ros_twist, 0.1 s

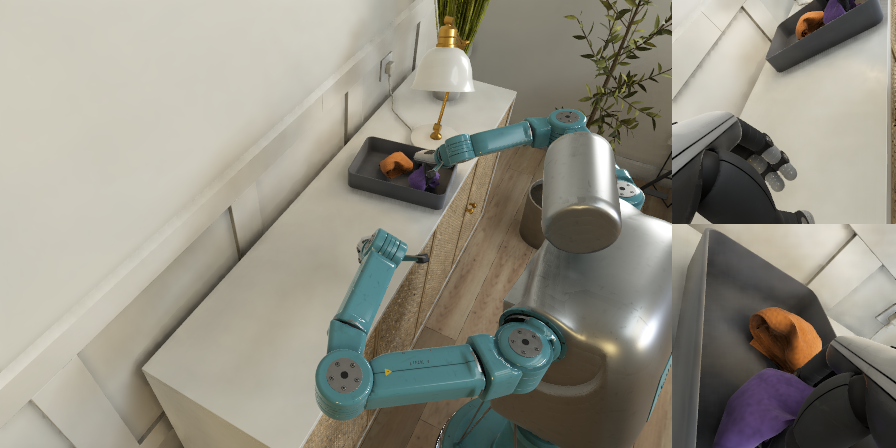R 611 -295 26, 5 -2 -100, 93 -36 5, 10, tips 14 30 125, 21 54 126, 4 55 126. L 481 139 108, 0 0 -100, -82 57 0, 30, tips 16 -24 124, 21 -69 125, 4 -69 125. Base. Camera 54 787 1063, 44 -54 -72, -77 -63 0

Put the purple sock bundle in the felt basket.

right_twist: {linear: {x: 0.000, y: 0.000, z: 0.000}, angular: {x: 0.00, y: 0.00, z: 0.00}}
right_gripper: {position: 0.000}
right_thumb: {thumb_x: 0.000, thumb_y: 0.000, thumb_z: 0.000}
right_index: {index_x: 0.000, index_y: 0.000, index_z: 0.000}
right_middle: {middle_x: 0.000, middle_y: 0.010, middle_z: 0.002}
left_twist: {linear: {x: 0.000, y: 0.000, z: 0.000}, angular: {x: 0.00, y: 0.00, z: 0.00}}
left_gripper: {position: 0.030}
left_thumb: {thumb_x: 0.000, thumb_y: 0.000, thumb_z: 0.000}
left_index: {index_x: 0.000, index_y: 0.000, index_z: 0.000}
left_middle: {middle_x: 0.000, middle_y: 0.000, middle_z: 0.000}
cmd_vel: {linear: {x: 0.000, y: 0.000}, angular: {z: 0.00}}
